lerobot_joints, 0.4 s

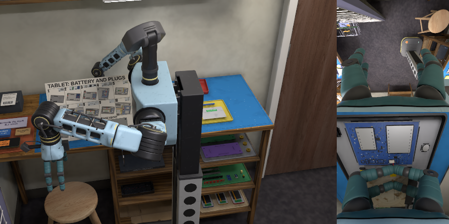R joints 55 97 -99 85 -80 47 71, 276 -599 852, 0 0 -100, -6 100 0, 0, tips 19 -4 108, 19 5 109, -19 5 108, -19 -5 108. L joints -1 121 20 96 123 -103 106, 388 408 1288, 0 0 -100, 0 -100 0, 112, tips 19 66 131, 19 -66 131, -19 -66 131, -19 66 131. Torso joints 789. Base. Camera 178 1414 2227, -11 -80 -59, -99 13 1
{"right_j1.pos": 55.2, "right_j2.pos": 96.7, "right_j3.pos": -98.8, "right_j4.pos": 85.3, "right_j5.pos": -80.2, "right_j6.pos": 47.4, "right_j7.pos": 71.2, "right_grip.pos": 0, "right_thumb_x.pos": 18.6, "right_thumb_y.pos": -3.8, "right_thumb_z.pos": 107.9, "right_index_x.pos": 18.6, "right_index_y.pos": 4.7, "right_index_z.pos": 108.9, "right_middle_x.pos": -18.6, "right_middle_y.pos": 4.8, "right_middle_z.pos": 107.9, "right_ring_x.pos": -18.6, "right_ring_y.pos": -4.7, "right_ring_z.pos": 107.8, "left_j1.pos": -0.6, "left_j2.pos": 120.5, "left_j3.pos": 20.1, "left_j4.pos": 96.3, "left_j5.pos": 123.5, "left_j6.pos": -103.2, "left_j7.pos": 105.9, "left_grip.pos": 100, "left_thumb_x.pos": 18.6, "left_thumb_y.pos": 66.1, "left_thumb_z.pos": 131.1, "left_index_x.pos": 18.6, "left_index_y.pos": -66.1, "left_index_z.pos": 131.0, "left_middle_x.pos": -18.6, "left_middle_y.pos": -66.1, "left_middle_z.pos": 131.0, "left_ring_x.pos": -18.6, "left_ring_y.pos": 66.1, "left_ring_z.pos": 131.0, "t1.pos": 788.9, "forward.pos": 0.0, "left.pos": 0.0, "turn_left.pos": 0.0}

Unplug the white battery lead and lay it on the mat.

{"right_j1.pos": 55.1, "right_j2.pos": 96.4, "right_j3.pos": -98.9, "right_j4.pos": 85.0, "right_j5.pos": -80.1, "right_j6.pos": 47.3, "right_j7.pos": 71.2, "right_grip.pos": 0, "right_thumb_x.pos": 18.6, "right_thumb_y.pos": 6.2, "right_thumb_z.pos": 99.3, "right_index_x.pos": 18.6, "right_index_y.pos": -12.2, "right_index_z.pos": 92.0, "right_middle_x.pos": -18.6, "right_middle_y.pos": -11.1, "right_middle_z.pos": 92.9, "right_ring_x.pos": -18.6, "right_ring_y.pos": 11.2, "right_ring_z.pos": 92.8, "left_j1.pos": -0.7, "left_j2.pos": 120.5, "left_j3.pos": 20.1, "left_j4.pos": 96.2, "left_j5.pos": 123.5, "left_j6.pos": -103.2, "left_j7.pos": 105.9, "left_grip.pos": 100, "left_thumb_x.pos": 18.6, "left_thumb_y.pos": 66.1, "left_thumb_z.pos": 131.1, "left_index_x.pos": 18.6, "left_index_y.pos": -66.1, "left_index_z.pos": 131.0, "left_middle_x.pos": -18.6, "left_middle_y.pos": -66.1, "left_middle_z.pos": 131.0, "left_ring_x.pos": -18.6, "left_ring_y.pos": 66.1, "left_ring_z.pos": 131.0, "t1.pos": 789.0, "forward.pos": 0.0, "left.pos": 0.0, "turn_left.pos": 0.0}
